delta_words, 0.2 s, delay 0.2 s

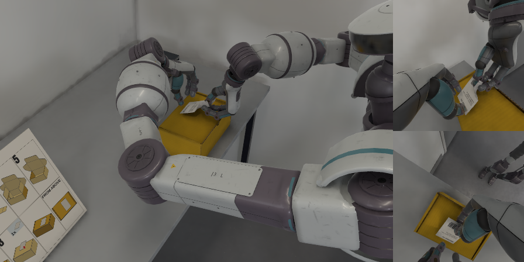R 72 859 1150, -73 56 39, 49 83 -28, 0, tips 23 54 150, 29 70 155, 6 60 151. L -2 846 1178, 16 99 0, -57 9 -82, 35, tips 21 -30 154, 30 -86 155, 6 -86 155. Base. Camera 1810, 3 65 76, 100 -4 0

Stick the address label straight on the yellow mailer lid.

R right 0 tipaway 0 open 1t500508497i500494498m500498499 L right 6 down 22 away 7 tipnear 2 cw 4 tipright 1t500500500i500500500m500500500 B500500500
